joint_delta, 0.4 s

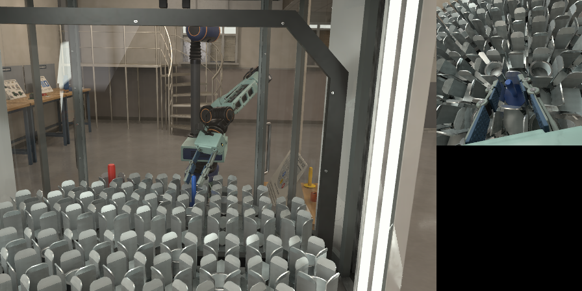R joints 36 53 -67 100 -117 -21 -12, 32 -674 352, -30 -63 -71, -91 42 0, 42. Torso joints 459. Base. Camera 214 -1937 779, -8 97 -23, 100 8 2

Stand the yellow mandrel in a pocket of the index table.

R430471428526445460545500 B500500500
